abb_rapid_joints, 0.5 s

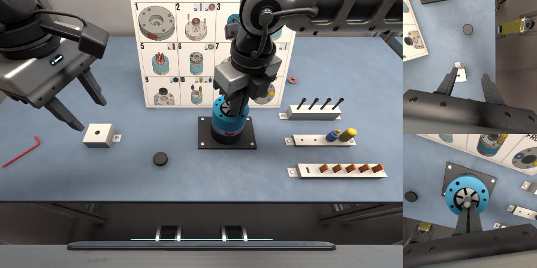R joints 97 32 -97 113 -86 85 51, 375 -81 124, 0 0 -100, 50 -87 0, 3. L joints 108 59 -93 132 -75 93 -38, 313 199 193, 0 0 -100, -93 36 0, 50. Torso joints 375. Base. Head 0 57. Camera 110 0 435, 54 0 -84, 0 -100 0
T_ROB_R: MoveAbsJ [96.7,31.6,-96.8,113.4,-86.0,84.8,51.4], vmax, fine, tool0;
T_ROB_R: g_MoveTo 2.8;
T_ROB_L: MoveAbsJ [108.3,59.4,-93.3,132.1,-74.6,93.0,-38.4], vmax, fine, tool0;
T_ROB_L: g_MoveTo 50.1;
Set_torso [375.3];
Set_base [0.0,0.0,0.0];
Set_head [0.0,57.3];

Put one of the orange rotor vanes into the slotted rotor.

T_ROB_R: MoveAbsJ [96.7,31.6,-96.8,113.2,-86.0,84.9,51.3], vmax, fine, tool0;
T_ROB_R: g_MoveTo 17.8;
Set_base [0.1,0.1,0.0];
Set_head [0.0,57.2];
